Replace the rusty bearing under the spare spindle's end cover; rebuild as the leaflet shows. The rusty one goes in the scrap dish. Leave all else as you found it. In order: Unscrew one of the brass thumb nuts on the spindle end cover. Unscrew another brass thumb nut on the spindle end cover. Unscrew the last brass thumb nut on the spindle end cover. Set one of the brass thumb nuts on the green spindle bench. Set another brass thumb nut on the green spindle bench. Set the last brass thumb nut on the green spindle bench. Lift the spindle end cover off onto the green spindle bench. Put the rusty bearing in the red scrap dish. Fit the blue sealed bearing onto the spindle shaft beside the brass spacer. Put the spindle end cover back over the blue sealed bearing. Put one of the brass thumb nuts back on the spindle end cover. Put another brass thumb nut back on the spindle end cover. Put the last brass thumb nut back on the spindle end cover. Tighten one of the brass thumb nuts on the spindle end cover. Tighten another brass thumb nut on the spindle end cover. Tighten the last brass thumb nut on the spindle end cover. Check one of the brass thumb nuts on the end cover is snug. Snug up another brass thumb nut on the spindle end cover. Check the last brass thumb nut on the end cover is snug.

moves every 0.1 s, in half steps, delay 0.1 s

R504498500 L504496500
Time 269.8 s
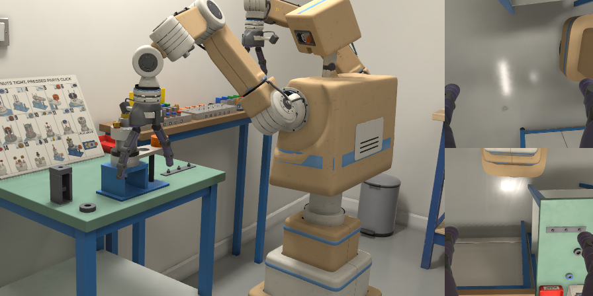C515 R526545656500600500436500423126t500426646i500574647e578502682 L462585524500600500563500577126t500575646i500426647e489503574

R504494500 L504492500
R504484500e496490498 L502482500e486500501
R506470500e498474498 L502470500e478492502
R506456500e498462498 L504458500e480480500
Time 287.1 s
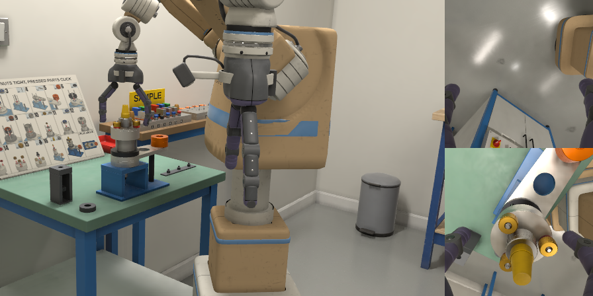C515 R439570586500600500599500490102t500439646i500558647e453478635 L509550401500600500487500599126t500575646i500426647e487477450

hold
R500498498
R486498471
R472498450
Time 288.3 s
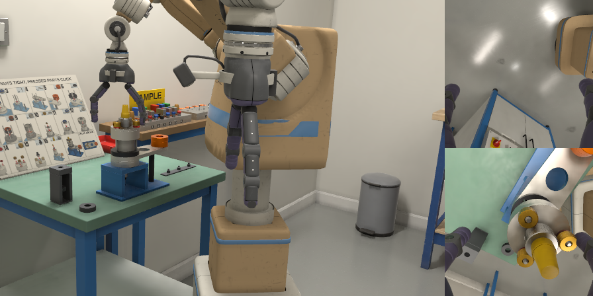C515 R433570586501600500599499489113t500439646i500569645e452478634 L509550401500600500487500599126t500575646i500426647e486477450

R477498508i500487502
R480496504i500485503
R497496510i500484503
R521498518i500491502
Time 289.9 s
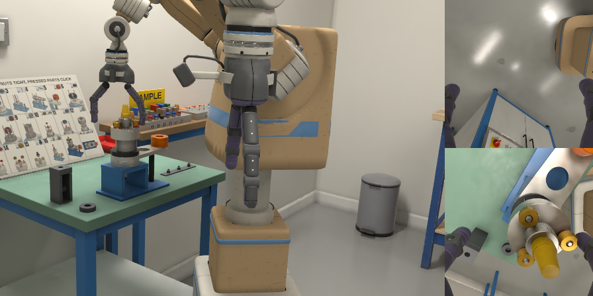C515 R433570585501600500599499489113t500439646i500569645e452479633 L509550401500600500487500599126t500575646i500426647e486477450

R477496508i500486503
R480496504i500485503
R497496510i500485503
R523498518i500490501
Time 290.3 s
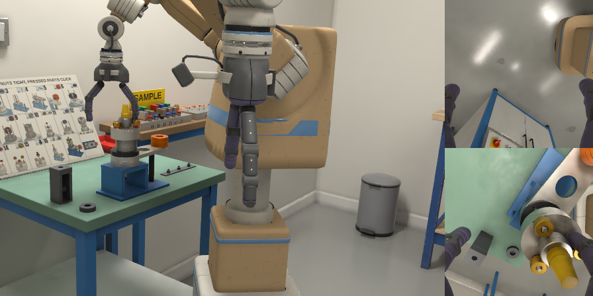C515 R429570587501600500599499490104t500439646i500560647e452479634 L508550401500600500487500599126t500575646i500426647e486477450

R546498504i500493501
R554498476i500503500
R526498450i500507499
R487498441i500507499
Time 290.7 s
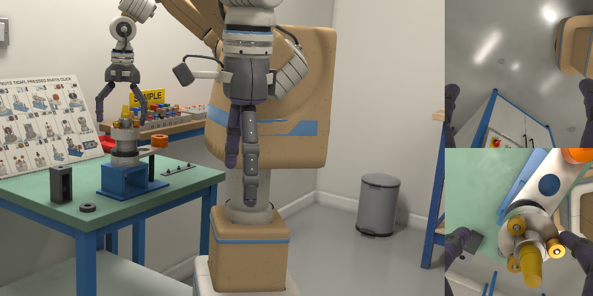C515 R438570585500600500599500490098t500439646i500554648e453478635 L509550401500600500487500599126t500575646i500426647e487477450

R472498468i500505499
R478498504
R492498525
R506498529
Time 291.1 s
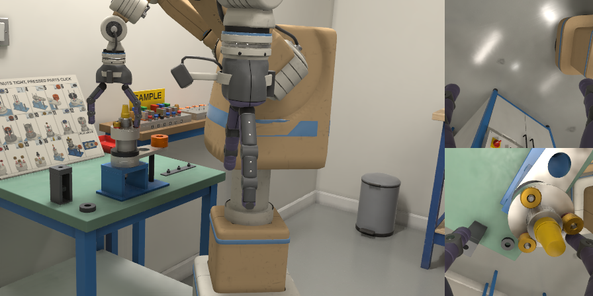C515 R433570580501600500599499489105t500439646i500561646e451479629 L508550401500600500487500599126t500575646i500426647e486477450

R507498533
R501498536i500496501
R489498531i500492502
R482498521i500489502
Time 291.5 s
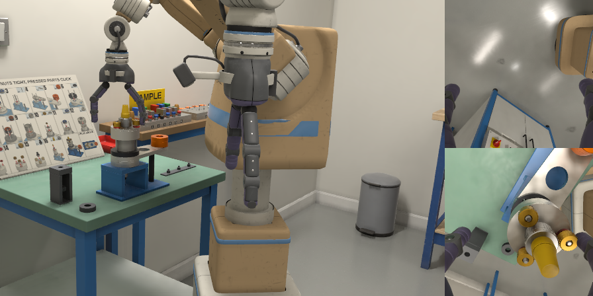C515 R433570585501600500599499489113t500439646i500569645e452479633 L509550401500600500487500599126t500575646i500426647e486477450

R477498510i500487503e500498494
R480498504i500485503
R497498510i500484503
R523498518i500489502
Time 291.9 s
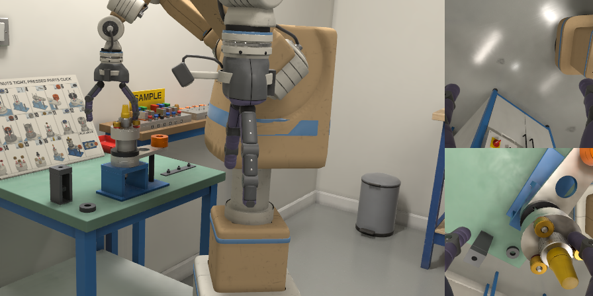C515 R429570587501600500599499490104t500439646i500560647e452479634 L508550401500600500487500599126t500575646i500426647e486477450

R546496504i500494501
R554496476i500503500
R526496448i500507499
R489498439i500507499
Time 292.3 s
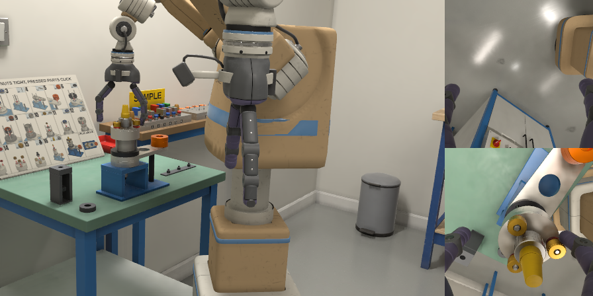C515 R437570583500600500599500489100t500439646i500556648e452478632 L509550401500600500487500599126t500575646i500426647e487477450

R472498468i500505499
R478498504
R492498525
R504498530
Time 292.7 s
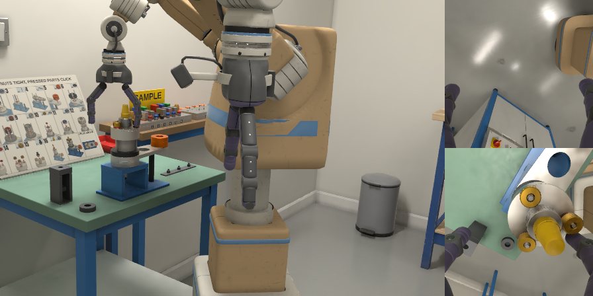C515 R433570580501600500599499489104t500439646i500560647e451479628 L508550401500600500487500599126t500575646i500426647e486477450

R507498533
R501498534i500495501e506494521
R490498527i500491502
R482498521i500489502
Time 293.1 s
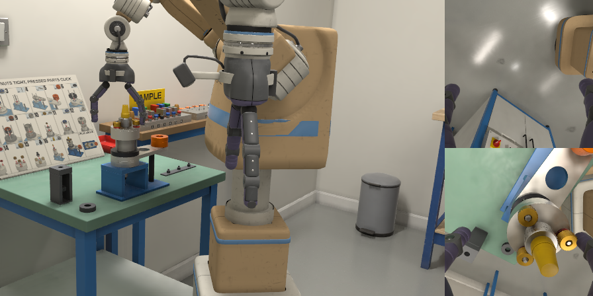C515 R434570585501600500599499489113t500439646i500569645e452478633 L509550401500600500487500599126t500575646i500426647e486477450

R477498510i500487502
R479498506i500485503
R497498512i500483503
R521498516i500487502
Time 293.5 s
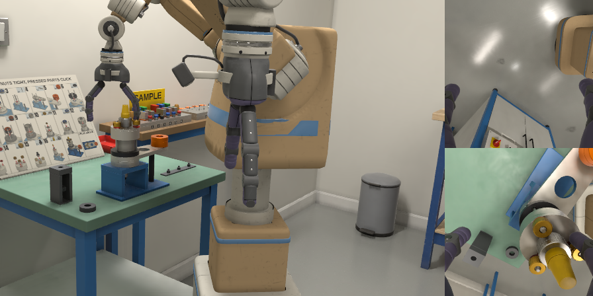C515 R430570588501600500599499490104t500439646i500560646e452479634 L508550401500600500487500599126t500575646i500426647e486477450

R546498502i500496501
R554498476i500505500
R524498452i500507499
R485498443i500506499
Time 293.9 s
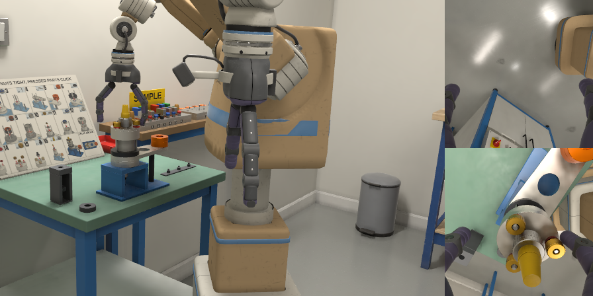C515 R438570583500600500599500489101t500439646i500557647e452478632 L509550401500600500487500599126t500575646i500426647e487477450

R471498468
R477498506i500502500
R492496527
R506496529
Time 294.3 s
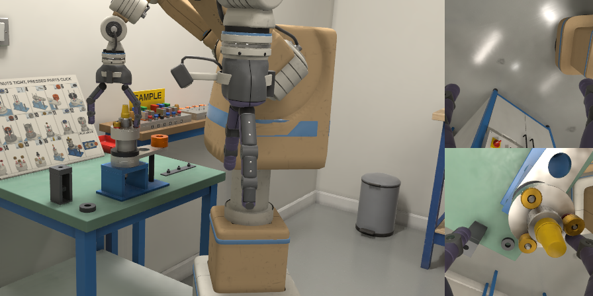C515 R433570580501600500599499489104t500439646i500560647e451479628 L508550401500600500487500599126t500575646i500426647e486477450

R507498533
R501498536i500495501e506494521
R489498531i500491501
R482498519i500488502
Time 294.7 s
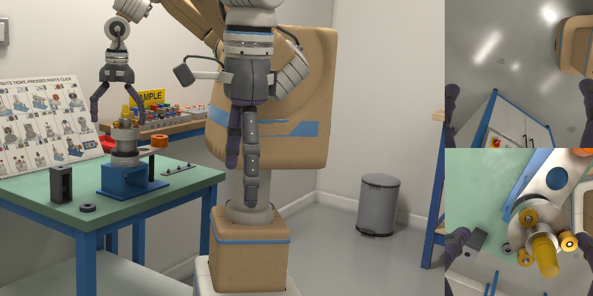C515 R433570586501600500599499489113t500439646i500569645e452478634 L509550401500600500487500599126t500575646i500426647e486477450

R477498508i500487502
R480498504i500485503
R497498512i500484503
R521498518
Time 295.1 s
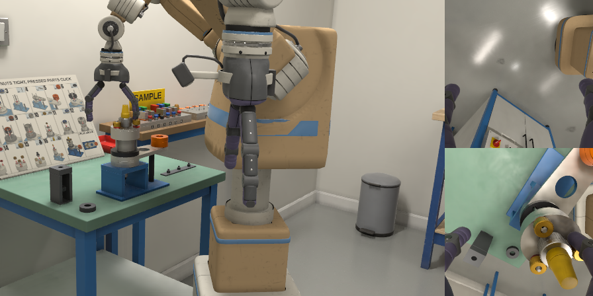C515 R430570588501600500599499490102t500439646i500558647e452479635 L508550401500600500487500599126t500575646i500426647e487477450

R546498502
R558498479i500504500
R542498479i500507499
Ri500507499
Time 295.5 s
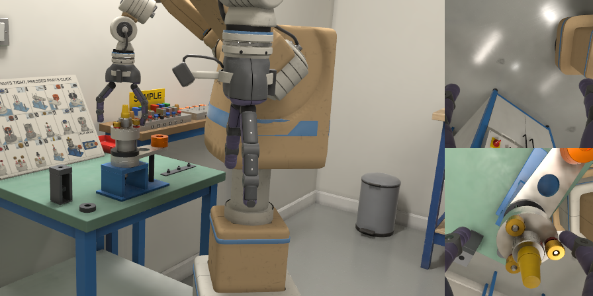C515 R438570586500600500599500489098t500439646i500555648e453478635 L509550401500600500487500599126t500575646i500426647e487477450

hold
hold
R486498475
R470498449i500501500
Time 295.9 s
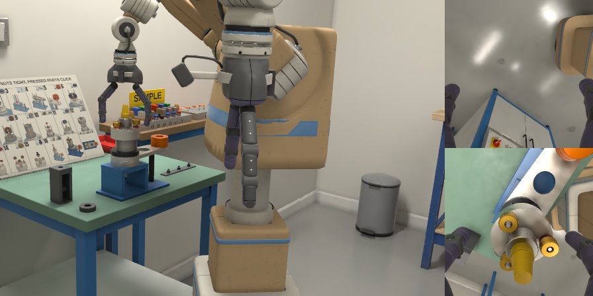C515 R438570583501600500599499489104t500439646i500560647e452478632 L509550401500600500487500599126t500575646i500426647e486477450

R471498468
R480498504
R494498526
R506498531
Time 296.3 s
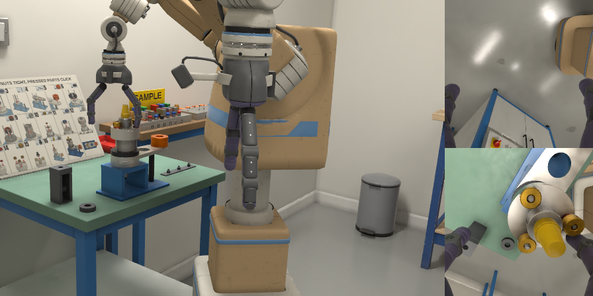C515 R433570580501600500599499489105t500439646i500561647e451479628 L508550401500600500487500599126t500575646i500426647e486477450

R507498533
R499498536i500495501e506494521
R488498527i500491502
R481498517i500489502
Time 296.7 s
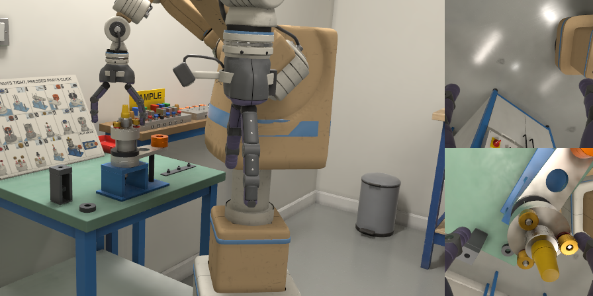C515 R433570586501600500599499489111t500439646i500567645e452478633 L509550401500600500487500599126t500575646i500426647e486477450

R479498506i500489502
R482496503i500488502
R503498512
R522496520
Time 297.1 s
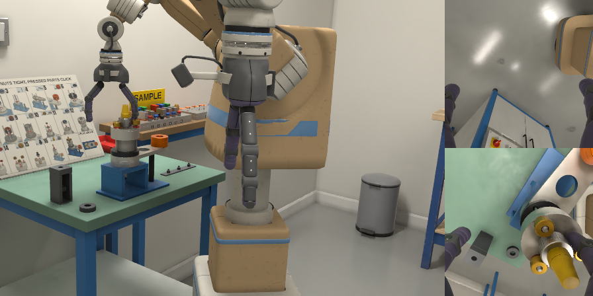C515 R430570588501600500599499490102t500439646i500558647e452479635 L508550401500600500487500599126t500575646i500426647e487477450

R546496504i500497501
R558498479500498500500i500503500
R543498467500484500500i500505499
R520496472500468500500
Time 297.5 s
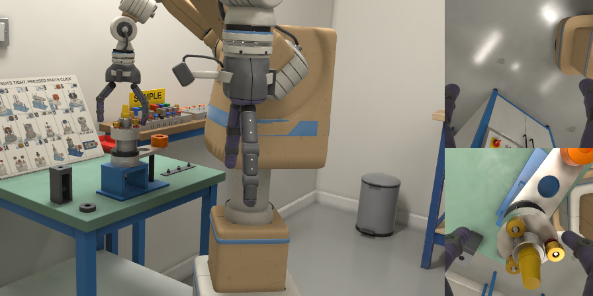C515 R438570586500600500600500491100t500439646i500556647e453478636 L509550401500600500487500599126t500575646i500426647e487477450

R505496486500446500500
R502498498498428500500i500502500e507490491
R502498504498418498500i500501500
R504498502500418500500
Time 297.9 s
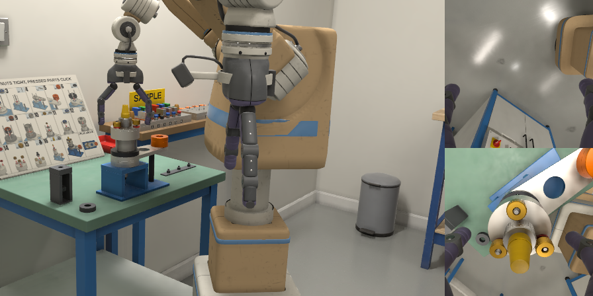C515 R439570583500600500594500533104t500439646i500560646e454476632 L508550401500600500487500599126t500575646i500426647e486477450

R504498502500416500500
R502498502500424500500
R502498502500452500500
R502498502
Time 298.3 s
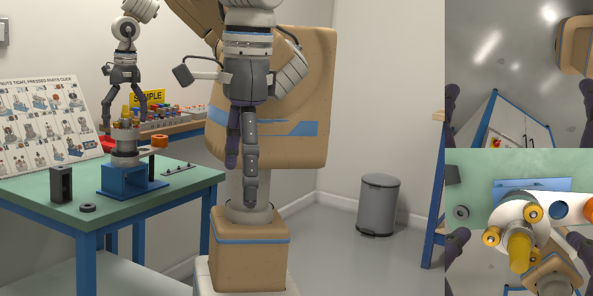C515 R439570582501600501562499579105t500439646i500561646e455475631 L509550401500600500487500599126t500575646i500426647e486477450

hold
hold
R494496530
R490496551e507496539
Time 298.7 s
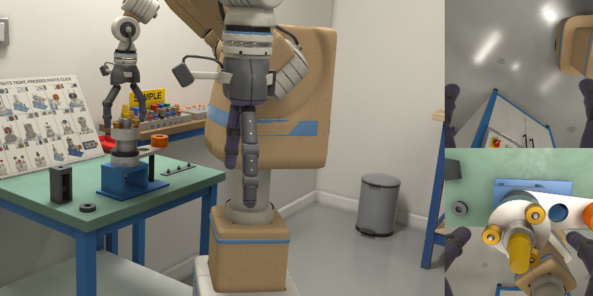C515 R439570584500600501559499581105t500439646i500561646e455474633 L509550401500600500487500599126t500575646i500426647e486477450

R502496544
R520498520
R524498498
R523498488
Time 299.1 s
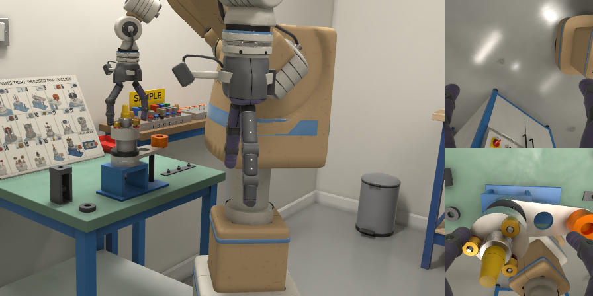C515 R440570590500600501560500580105t500438646i500561646e457473637 L509550401500600500487500599126t500575646i500426647e487477450

R525498484
R533498485
R534498497t500506501
R529498512500496500500t500509502
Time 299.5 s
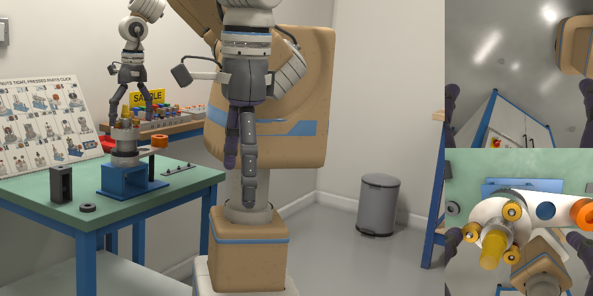C515 R444570586500600500560500580112t500432644i500561646e457473636 L508550401500600500487500599126t500575646i500426647e487477450

R520498522t500511502
R514500523t500512503
R510500503t500512502
R504500476t500507501
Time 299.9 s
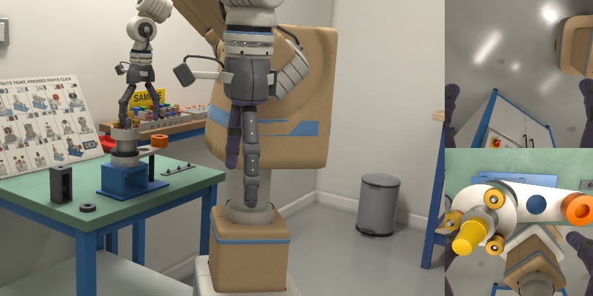C515 R448570589500600500559500581103t500440646i500561646e458472638 L509550401500600500487500599126t500575646i500426647e486477450

R479500464t500503500
R452498470t500496500
R445498510t500494499e494506500
R458498547e501502532
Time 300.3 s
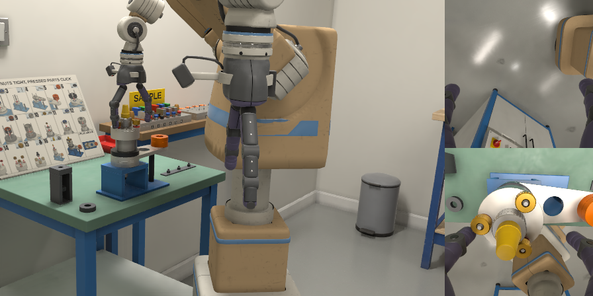C515 R440570584501600501559499581102t500442647i500561646e456474632 L508550401500600500487500599126t500575646i500426647e486477450

R488498547e505500535
R516498525t500499500e505498518
R526496500e504496498
R523496486e501496488
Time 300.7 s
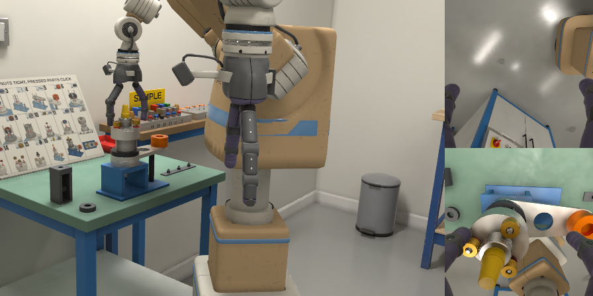C515 R440570590500600500559500581105t500439646i500561646e457474638 L509550401500600500487500599126t500575646i500426647e486477450

R526498482e499498486
R533498487e501496490
R534498499t500506501
R529498512t500509502
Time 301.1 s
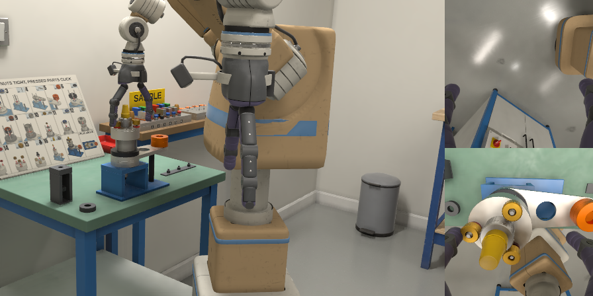C515 R444570586500600500560500580112t500432645i500561646e457473635 L508550401500600500487500599126t500575646i500426647e487477450

R522498522t500511502
R516500521t500512502
R512500503t500512502
R506498476t500505501
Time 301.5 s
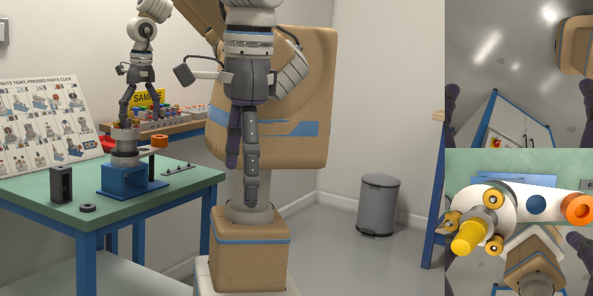C515 R448570589500600500559500581104t500440646i500561646e458472638 L509550401500600500487500599126t500575646i500426647e486477450

R479498464
R450498470t500497499
R445498510t500495499
R458498549
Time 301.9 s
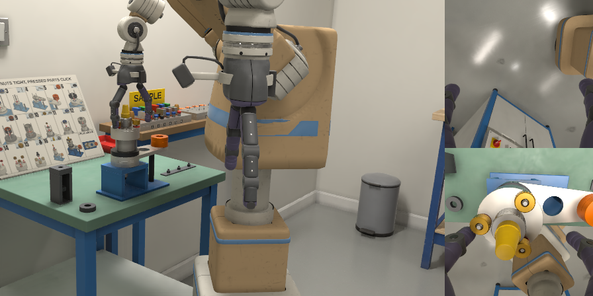C515 R442570583501600501559499581101t500443647i500561646e456473632 L509550401500600500487500599126t500575646i500426647e486477450

R488498547t500497500
R516498523
R526496498e506492494
R521496486e505492484
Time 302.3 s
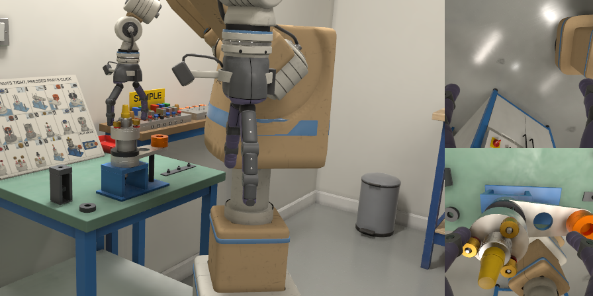C515 R440570590500600501560500580106t500438646i500561646e457473637 L509550401500600500487500599126t500575646i500426647e487477450

R526498482
R533496487t500503500
R532496501t500507501
R527498514t500509501
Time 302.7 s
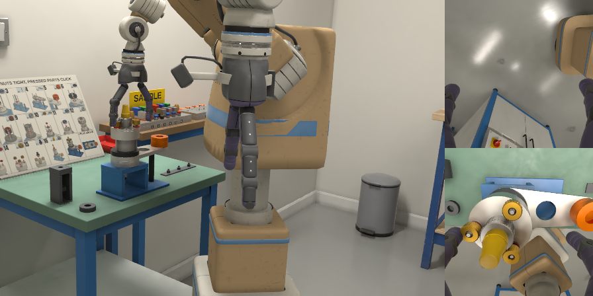C515 R444570586500600501560500580112t500432645i500561646e457473635 L509550401500600500487500599126t500575646i500426647e487477450

R520500522t500511502
R516500523t500513502
R512500505t500513502
R506498478t500508501
